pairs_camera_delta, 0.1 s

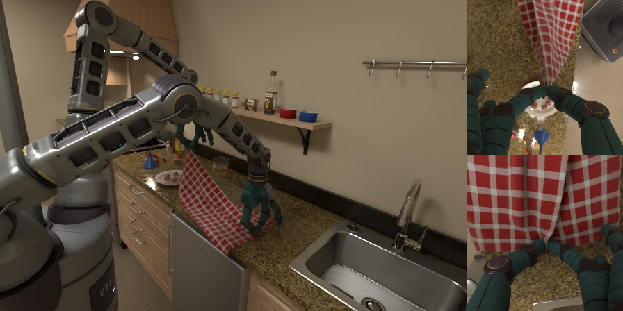R 97 325 1095, -1 93 35, 76 -22 61, 0, tips 0 -14 233, 37 124 232, 0 14 236, -37 125 232. L -238 -62 1337, -4 94 34, -71 21 -67, 0, tips 0 17 232, 37 -124 232, 0 -8 235, -37 -124 232. Camera 669, 7 -95 -31

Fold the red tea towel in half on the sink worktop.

R: position x=+0 y=+2 z=+1 grip=-1 thumb thumb_x=+0 thumb_y=+14 thumb_z=-6 index index_x=+0 index_y=+0 index_z=+0 middle middle_x=+0 middle_y=-20 middle_z=-9 ring ring_x=+0 ring_y=+0 ring_z=+0 | L: position x=+0 y=+0 z=+0 thumb thumb_x=+0 thumb_y=-11 thumb_z=-5 index index_x=+0 index_y=+0 index_z=+0 middle middle_x=+0 middle_y=+18 middle_z=-8
